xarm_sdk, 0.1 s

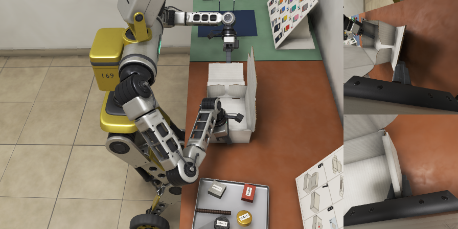R 364 -114 19, 34 1 -94, 1 -100 -1, 9. L 369 270 74, 0 -74 -67, 0 67 -74, 0. Base. Camera 298 -1066 1221, -11 67 -74, 99 8 -7
right.set_servo_cartesian([364.1, -114.3, 19.1, -179.7, -20.0, 0.4])
right.set_gripper_position(70)
left.set_servo_cartesian([369.5, 270.0, 74.0, -132.0, 0.0, -179.9])
left.set_gripper_position(0)
base.move(0.0, 0.0, 0.0)

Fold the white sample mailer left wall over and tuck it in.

right.set_servo_cartesian([365.3, -114.1, 14.1, -180.0, -21.1, 0.0])
right.set_gripper_position(52)
left.set_servo_cartesian([369.5, 260.1, 83.4, -131.8, -0.1, -180.0])
